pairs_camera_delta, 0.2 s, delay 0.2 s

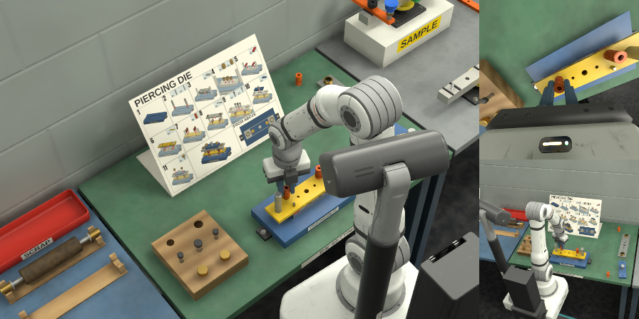R 121 78 1826, 5 64 77, 96 -24 14, 19. Base. Camera 1556, -5 -65 -76

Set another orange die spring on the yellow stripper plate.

position x=+0 y=+7 z=+8 rotation rx=+0.1 ry=+0.0 rz=+0.0 grip=-7 | base forward=+0 left=+0 turn_left=+0.0
